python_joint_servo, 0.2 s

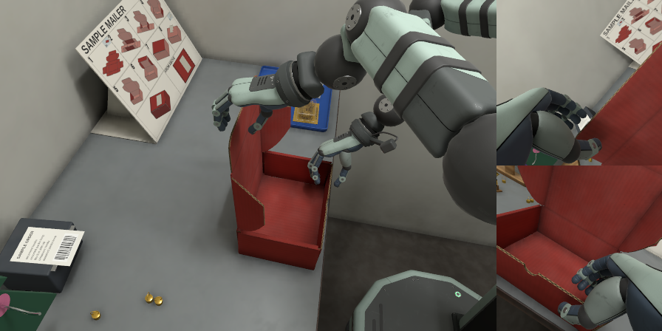R joints 66 47 85 121 32 48 -38, 444 -63 838, 0 42 -91, 100 -2 -1, 30, tips 13 19 104, 17 62 105, 3 62 105, -10 63 102. L joints 110 19 84 90 71 30 -24, 617 56 1073, 26 -1 -97, -97 2 -26, 33, tips 13 -17 104, 17 -62 105, 4 -64 105, -10 -64 102. Torso joints 748. Base. Camera 508 538 1504, 13 -67 -73, -98 -21 2
right.servo_j([1.159, 0.817, 1.488, 2.116, 0.554, 0.842, -0.655])
right.gripper.move(0.030)
right.move_thumb(0.013, 0.019, 0.104)
right.move_index(0.017, 0.062, 0.105)
right.move_middle(0.003, 0.062, 0.105)
right.move_ring(-0.010, 0.063, 0.102)
left.servo_j([1.914, 0.340, 1.458, 1.572, 1.234, 0.526, -0.413])
left.gripper.move(0.033)
left.move_thumb(0.013, -0.017, 0.104)
left.move_index(0.017, -0.062, 0.105)
left.move_middle(0.004, -0.064, 0.105)
left.move_ring(-0.010, -0.064, 0.102)
torso.move(0.748)
base.move(0.000, 0.000, 0.000)

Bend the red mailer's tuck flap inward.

right.servo_j([1.130, 0.813, 1.460, 2.094, 0.469, 0.849, -0.722])
right.gripper.move(0.031)
right.move_middle(0.003, 0.061, 0.105)
right.move_ring(-0.010, 0.062, 0.102)
left.servo_j([1.893, 0.343, 1.441, 1.572, 1.204, 0.546, -0.421])
left.gripper.move(0.029)
left.move_thumb(0.013, -0.021, 0.104)
left.move_index(0.017, -0.060, 0.105)
left.move_middle(0.004, -0.061, 0.104)
left.move_ring(-0.010, -0.062, 0.102)
